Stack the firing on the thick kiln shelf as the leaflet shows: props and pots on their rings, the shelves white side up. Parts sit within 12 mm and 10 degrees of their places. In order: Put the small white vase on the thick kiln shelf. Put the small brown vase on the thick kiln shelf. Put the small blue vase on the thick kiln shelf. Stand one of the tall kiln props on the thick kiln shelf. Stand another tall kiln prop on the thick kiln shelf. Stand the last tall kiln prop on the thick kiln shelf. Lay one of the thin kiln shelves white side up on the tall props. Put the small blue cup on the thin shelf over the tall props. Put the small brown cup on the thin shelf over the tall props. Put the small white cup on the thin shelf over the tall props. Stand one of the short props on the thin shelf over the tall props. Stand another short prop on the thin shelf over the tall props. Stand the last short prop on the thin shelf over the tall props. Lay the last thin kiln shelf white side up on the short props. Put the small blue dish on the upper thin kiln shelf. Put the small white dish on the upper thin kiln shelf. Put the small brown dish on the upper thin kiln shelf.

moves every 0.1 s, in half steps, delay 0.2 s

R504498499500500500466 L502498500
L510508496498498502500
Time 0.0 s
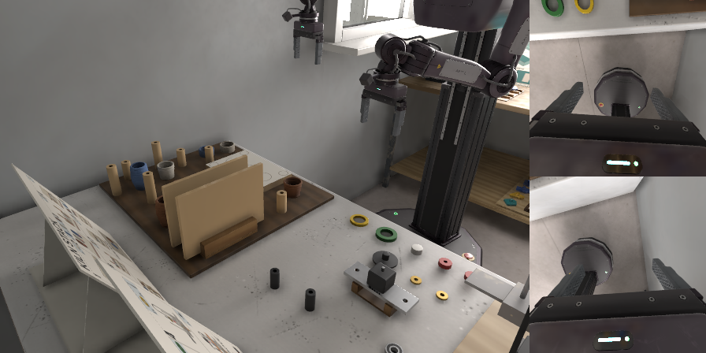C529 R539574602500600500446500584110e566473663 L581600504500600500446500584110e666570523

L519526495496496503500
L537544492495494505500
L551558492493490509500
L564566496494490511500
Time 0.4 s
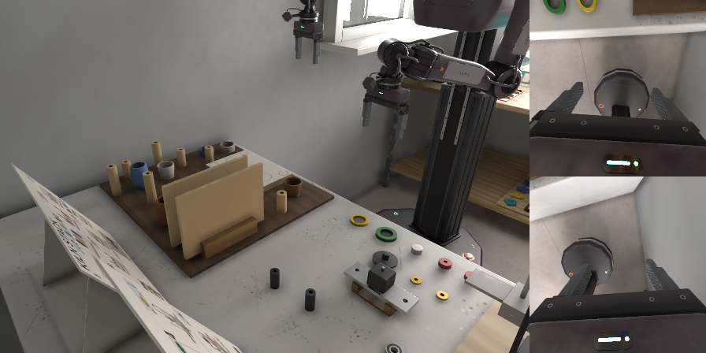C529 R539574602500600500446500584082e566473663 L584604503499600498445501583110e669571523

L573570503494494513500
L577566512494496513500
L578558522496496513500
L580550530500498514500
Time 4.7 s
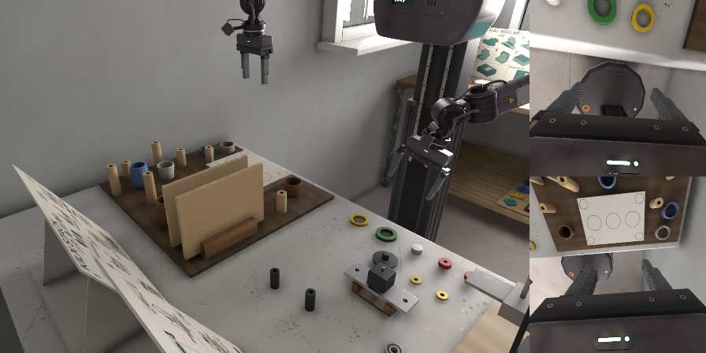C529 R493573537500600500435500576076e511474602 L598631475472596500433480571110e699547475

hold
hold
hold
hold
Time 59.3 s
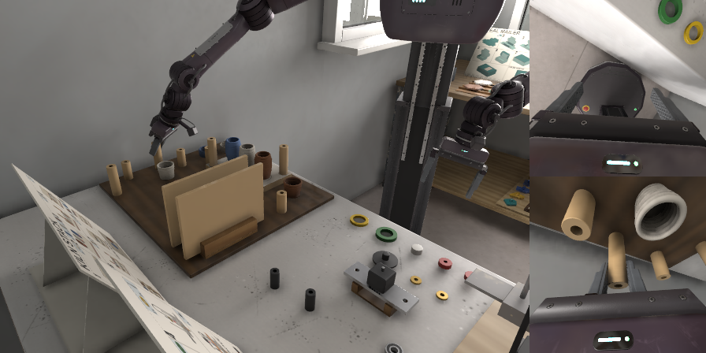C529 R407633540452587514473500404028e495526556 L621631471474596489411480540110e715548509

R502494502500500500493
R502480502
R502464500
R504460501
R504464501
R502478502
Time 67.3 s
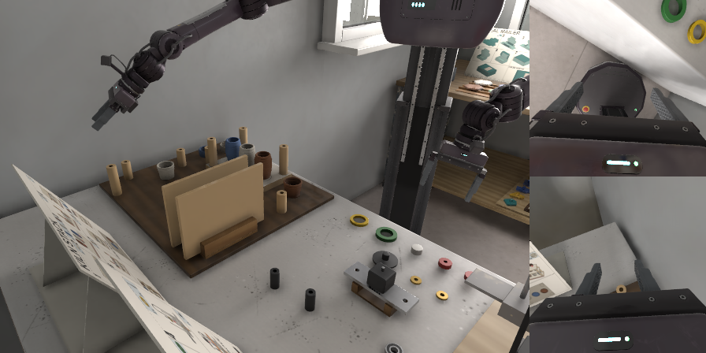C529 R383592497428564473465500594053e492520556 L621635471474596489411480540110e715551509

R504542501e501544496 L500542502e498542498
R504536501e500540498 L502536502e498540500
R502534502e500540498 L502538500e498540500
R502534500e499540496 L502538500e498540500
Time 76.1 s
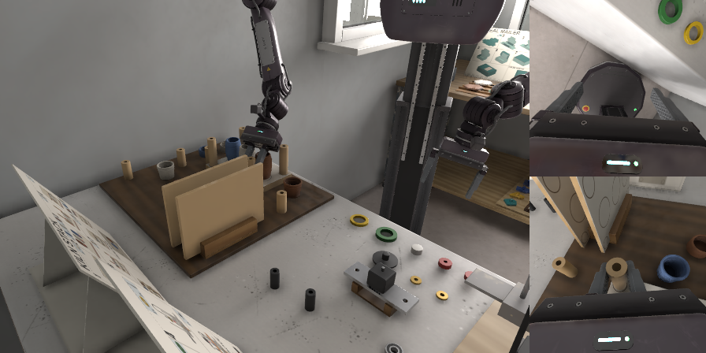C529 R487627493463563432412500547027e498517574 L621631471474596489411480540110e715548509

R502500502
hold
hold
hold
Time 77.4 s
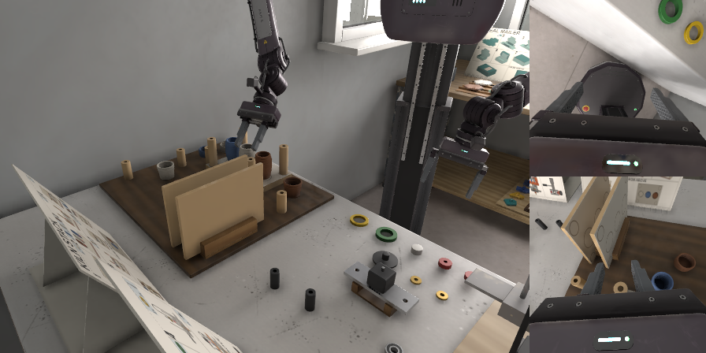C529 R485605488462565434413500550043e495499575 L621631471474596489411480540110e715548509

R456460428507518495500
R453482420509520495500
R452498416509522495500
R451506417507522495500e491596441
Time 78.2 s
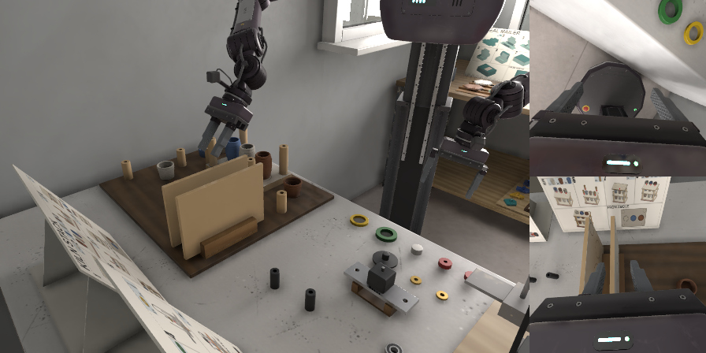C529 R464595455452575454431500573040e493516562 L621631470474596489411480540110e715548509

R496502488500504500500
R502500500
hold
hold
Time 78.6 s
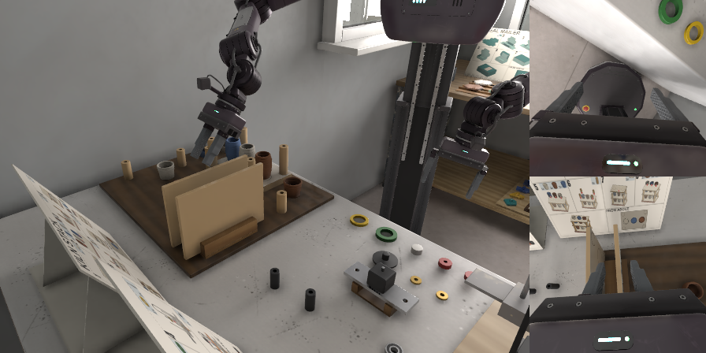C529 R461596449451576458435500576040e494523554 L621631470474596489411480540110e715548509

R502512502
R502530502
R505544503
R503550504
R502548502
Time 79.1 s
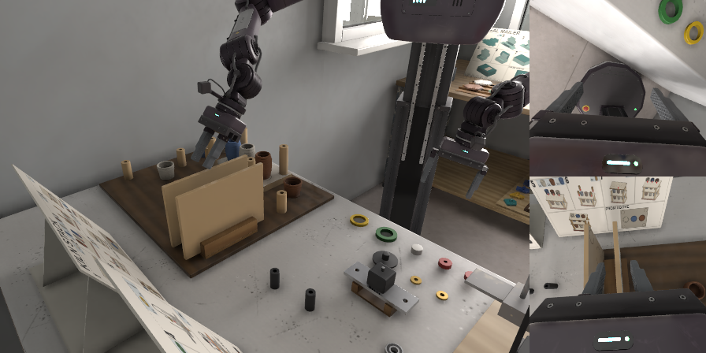C529 R461599449451576458435500576040e494524554 L621631470474596489411480540110e715548509

R502540500
R504528499
R504516501
R502506502
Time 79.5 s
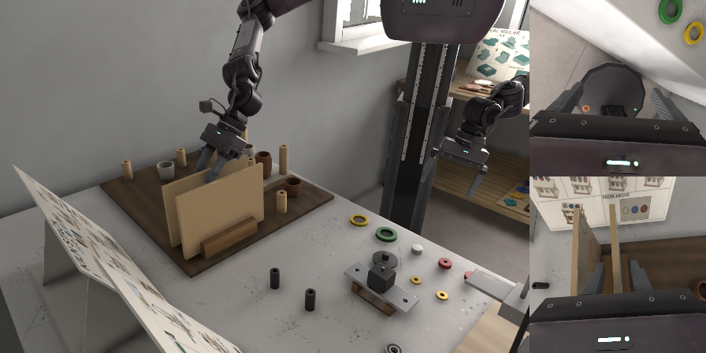C529 R461610449451576458435500576040e496529552 L621631470474596489411480540110e715548509

hold
hold
R502498500500500500460
hold
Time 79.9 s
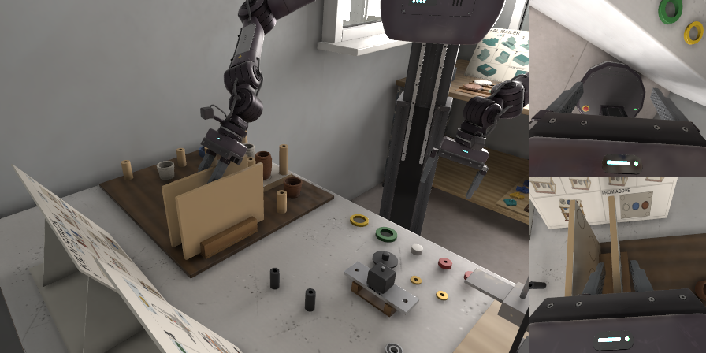C529 R461613449451576458435500576040e496530551 L621631471474596489411480540110e715548509

hold
R502496502
hold
hold
R502494502
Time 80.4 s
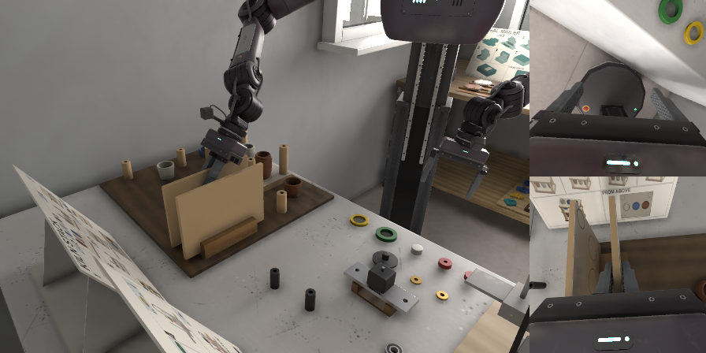C529 R461613449451576458435500576010e496530551 L621631470474596489411480540110e715548509

R502482502
R500464500 L502500502
R500438498
R502418502
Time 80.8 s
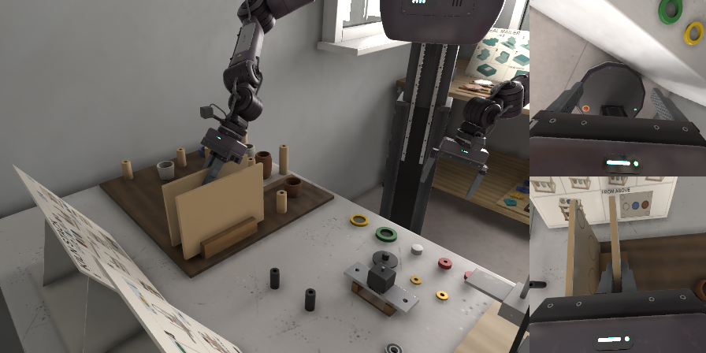C529 R461612449451577458435500576010e496529552 L621631470474596489411480540110e715548509

R504404501e487464510
R504400501e487462506
R502406500
R500416498
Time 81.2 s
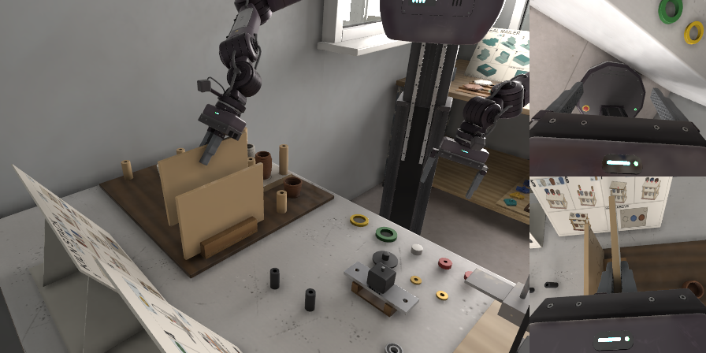C529 R461595450451577458435500576010e494524554 L621631471474596489411480540110e715548509

R502436498
R502458500
R504478501
hold
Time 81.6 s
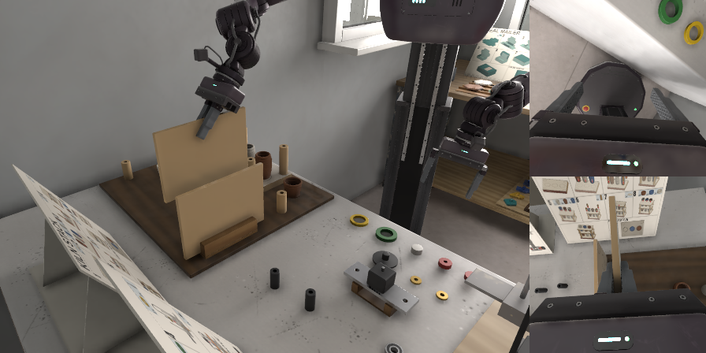C529 R461580449451577458435500576010e492519555 L621631470474596489411480540110e715548509

hold
hold
B497501496
B490502485
R505490505 B479504468
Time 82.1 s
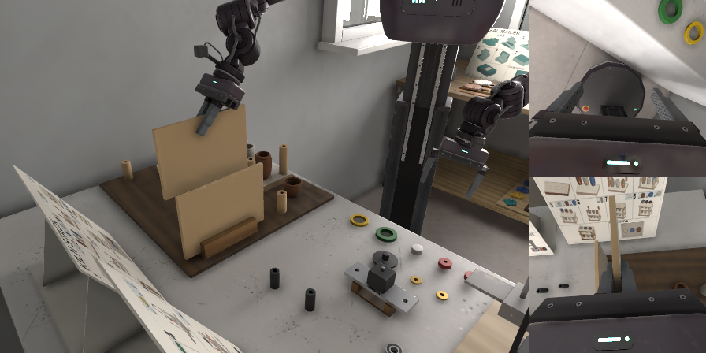C529 R461579449451576458435500576010e492518555 L621631471474596489411480540110e715548509

B469507453
B461510442
R509490507 B457511436
B456511434
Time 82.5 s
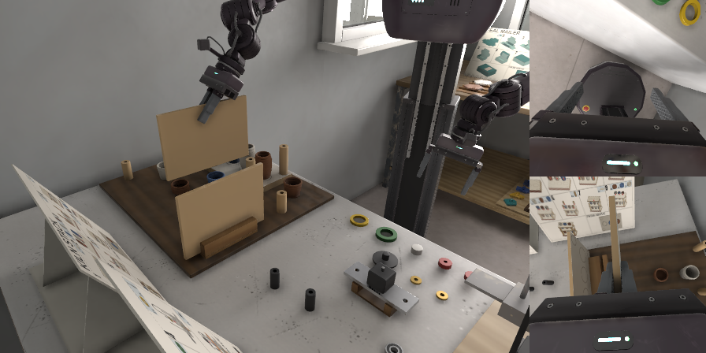C529 R460579476447576464444500583010e500517574 L621632479473596492416480550110e718547507

B458511437
B463510445
B471507456
B481504470
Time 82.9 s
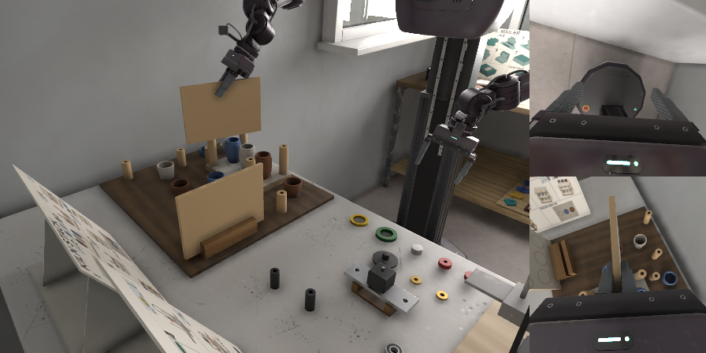C529 R466579524440576475461500592010e525518611 L625631495471596498427480566110e725548503

B491502486
hold
hold
hold
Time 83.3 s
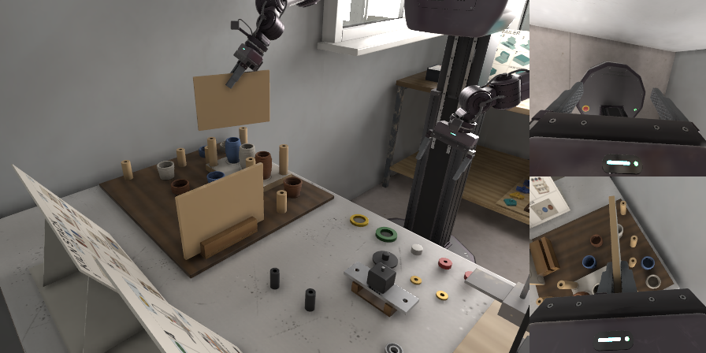C529 R471579541438576479468500595010e539518627 L627631500471596500433480571110e728548500

hold
hold
hold
hold
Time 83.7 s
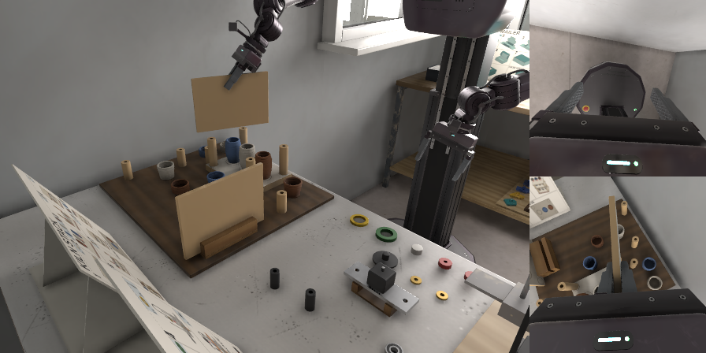C529 R470579540439576479468500595010e539518627 L626632499472596500433480571110e728548500

hold
hold
R508496501504494501500
R510498500509488505500
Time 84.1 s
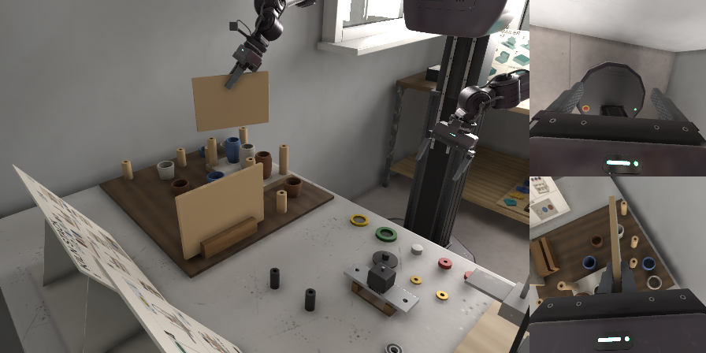C529 R471579540439576479468500595010e539518627 L626631500472596500433480571110e728548500

R512500500513482506500
R514502498517476507500
R514504496520474511500
R514504496518474513500
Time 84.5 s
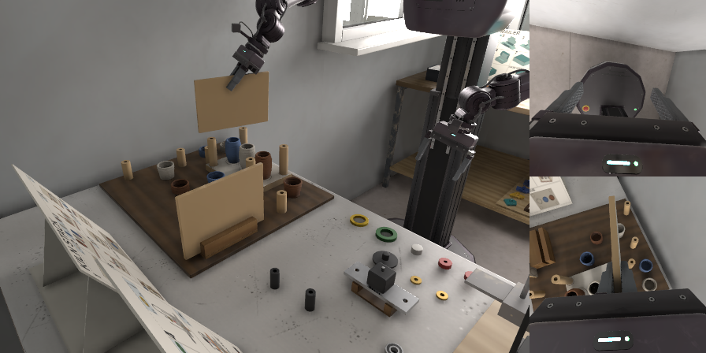C529 R472580540439576479458491590010e539518627 L627631500471596500433480571110e728548500

R516506498518472511500
R516504500518472513500
R518504499519472515500
R516504500519474515500
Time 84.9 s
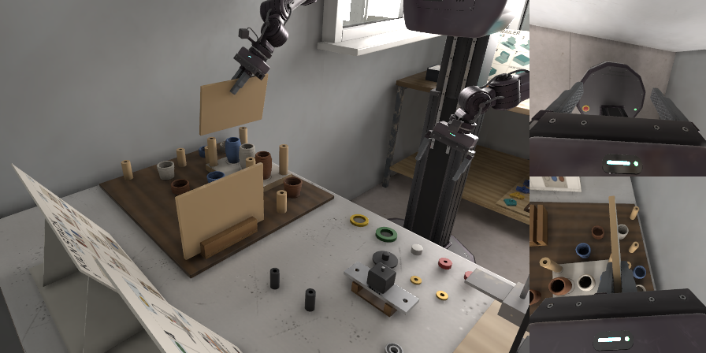C529 R474582539437573476441474577010e540516629 L626631500472596500433480571110e728548500

R514504496517474516500
R515504496515472518500
R516504498513472518500
R516506498513472518500
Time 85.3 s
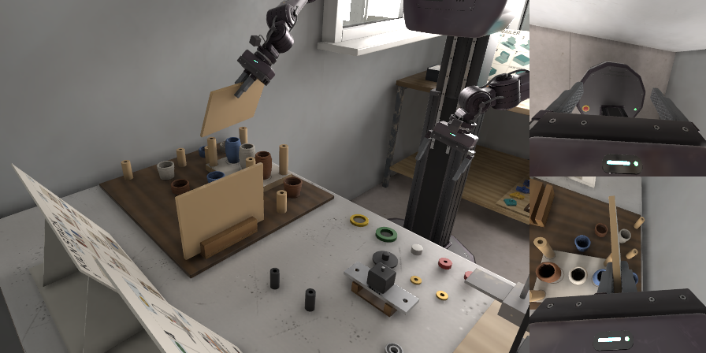C529 R476585538434569471431458558010e541515631 L626631500472596500433480571110e728548500

R514506496513472520500
R515508496512474522500
R515508496510474523500
R515510496509474521500
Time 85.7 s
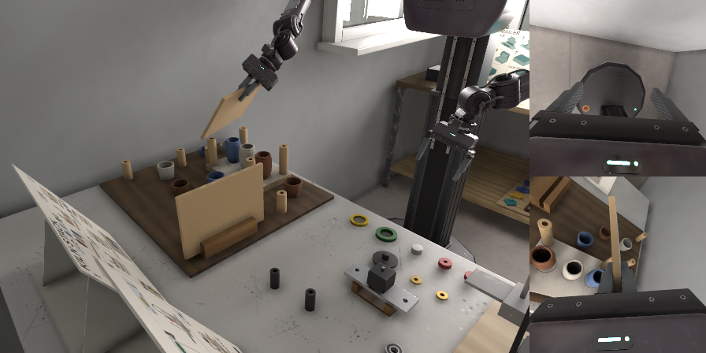C529 R479587537431562462427443537010e543513634 L626631500472596500433480571110e728548500

R514510496510474523500
R515512496508472523500
R517512495506472523500
R517512493504474526500
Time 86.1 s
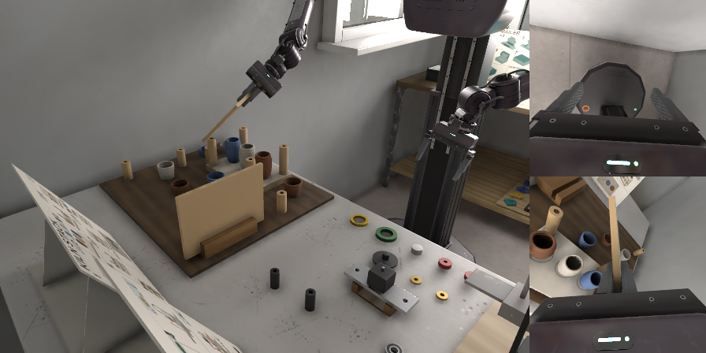C529 R481591536431554451432429518010e544514635 L626631500472596500433480571110e728548500

R517514493502474526500
R517514493502474524500
R515514494502474524500
R517514493500474524500
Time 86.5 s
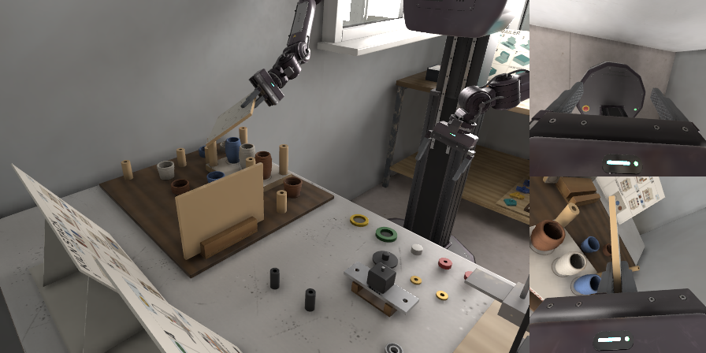C529 R484595534435543437443418502010e545517635 L626631500472596500433480571110e728548500

R519516493498474525500
R519516493496474525500
R519516493494474525500
R519516495494474525500
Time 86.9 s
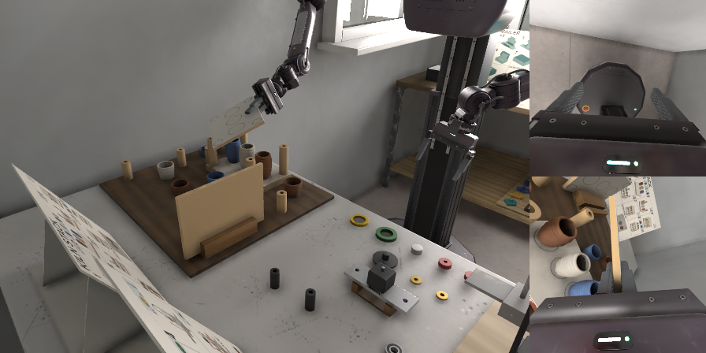C529 R488600532444532424459409492010e546522633 L626631500472596500433480571110e728548500

R519516495494474523500
R517514495492474524500e499536470
R517514493489474522500
R517512493487474522500
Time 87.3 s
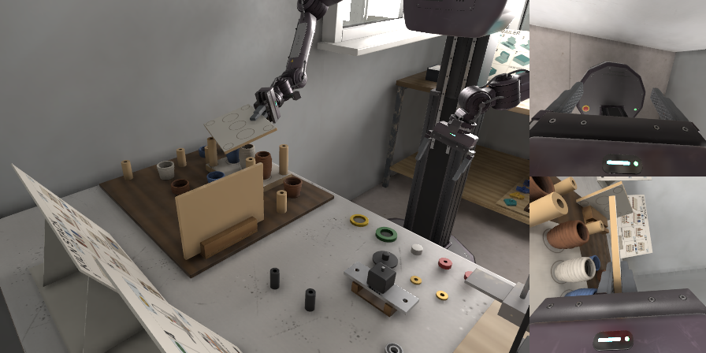C529 R491605531458519411477403490010e546529630 L626631500472596500433480571110e728548500

R517512495489478520500
R518510497489482518500
R514506498490484516500
R512506500492488513500
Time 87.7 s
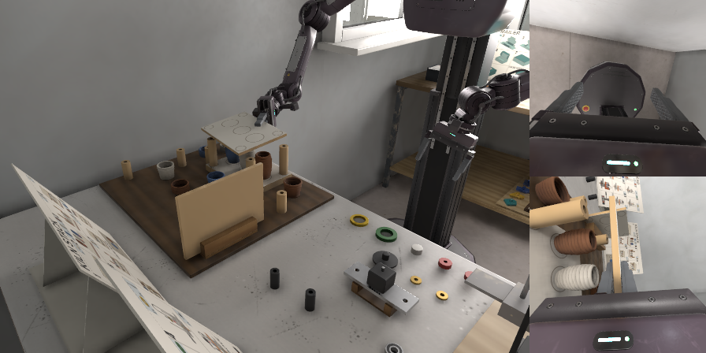C529 R495609530474507404492400495010e547538622 L626631500472596500433480571110e728548500

R508500501493492509500
R508500501495496505500
R506496499497498505500
hold
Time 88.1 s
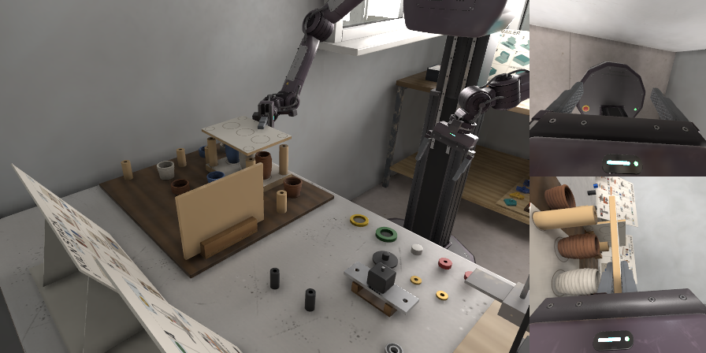C529 R497611530483501401499400499010e550545616 L626631500472596500433480571110e728548500

hold
hold
R504502497
R504510497497500505500
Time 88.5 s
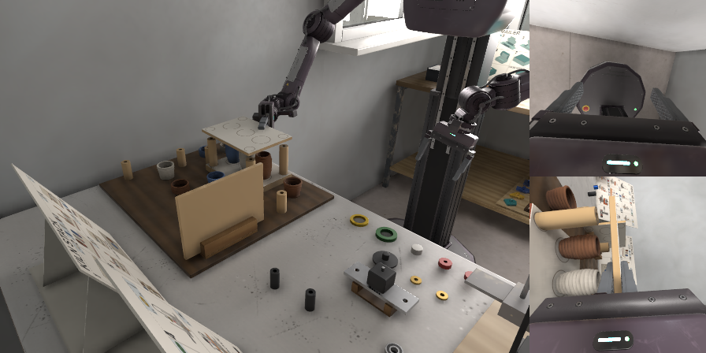C529 R497611530484501401500400499010e551546615 L626631500472596500433480571110e728548500

R506512499
R506510501496500503500
R506508499
R506506499
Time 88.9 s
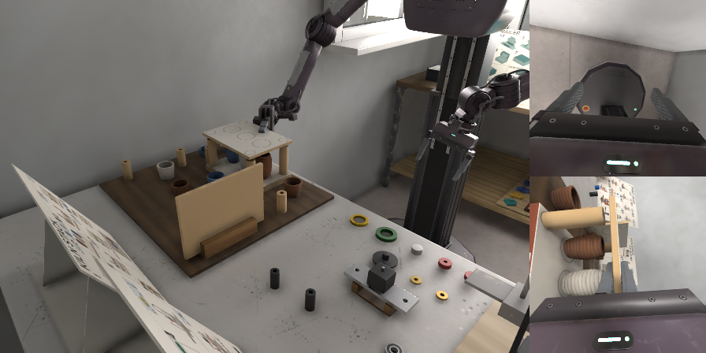C529 R497614529484500401500400500010e553550612 L626631500472596500433480571110e728548500

hold
R504498499498498502515
R504496499498498502514
R504496499
